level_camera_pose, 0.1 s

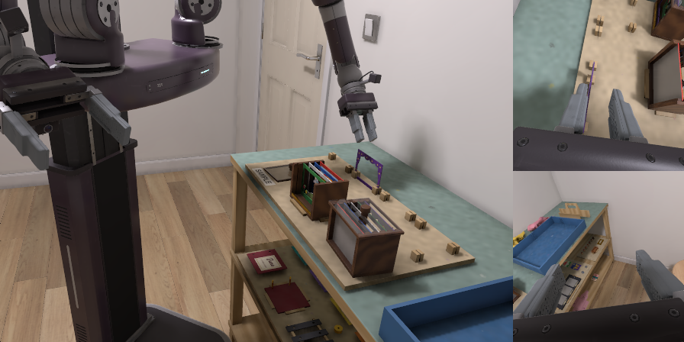R -197 188 478, 72 38 -59, -64 1 -77, 94. L 318 388 1114, 22 74 -64, -94 -1 -33, 30. Base. Camera 543, 2 41 91, 100 -4 0
R451547370572538441436501423094 L579597528522574436406499467030 B500500500

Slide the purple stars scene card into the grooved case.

L582600530523574437406500466030
